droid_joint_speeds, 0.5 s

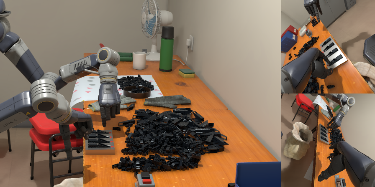R joints 88 40 -60 105 81 -94 -68, 404 -320 844, 26 3 -97, 41 90 14, 72, tips 15 -12 123, 16 105 124, 6 43 74, -9 40 67, -21 39 59. L joints -4 45 -22 75 45 -99 -54, 495 -13 807, 0 11 -99, 0 99 11, 9, tips 15 -30 125, 15 -65 125, 7 -44 74, -10 -40 66, -21 -39 60. Torso joints 480. Base. Camera 413 -1566 1377, 13 95 -28, 99 -12 4

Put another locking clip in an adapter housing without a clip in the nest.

[0.00, 0.00, 0.00, 0.00, 0.00, 0.00, 0.00, 0.25, 0.000, 0.000, 0.000, 0.000, 0.000, 0.000, 0.000, 0.000, 0.000, 0.000, 0.000, 0.000, 0.000, 0.000, 0.000, 0.01, 0.04, 0.00, -0.07, 0.02, 0.02, -0.10, 0.91, 0.000, 0.000, 0.000, 0.000, 0.001, 0.001, 0.000, 0.000, 0.000, 0.000, 0.000, 0.000, 0.000, 0.000, 0.000, 0.000, 0.000, 0.000, 0.000]
